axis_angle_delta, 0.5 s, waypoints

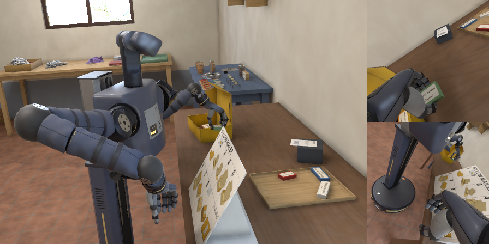R 271 -359 914, 0 0 -100, -17 99 0, 42, tips 15 18 124, 21 75 126, 4 75 125, -12 75 121, -28 78 109. L 242 505 896, 5 -11 -99, -92 -40 -1, 40, tips 15 -18 124, 21 -73 125, 4 -73 126, -12 -72 122, -28 -69 109. Base. Camera 691 -1257 1517, -32 90 -31, 95 32 -6

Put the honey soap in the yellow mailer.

right position: 0.0 0.0 0.0; gripper: 4.2; thumb: 0.0 0.0 0.1; little: 0.0 0.0 0.0
left position: -5.6 9.5 0.0; rotation: 0.54 0.33 0.78 7.8; gripper: 2.5; thumb: 0.0 -2.1 -0.5; index: 0.0 1.2 -0.2; middle: 0.0 0.6 -0.1; ring: 0.0 0.3 -0.1; little: 0.0 0.0 0.0
base: 0.0 0.0 0.0
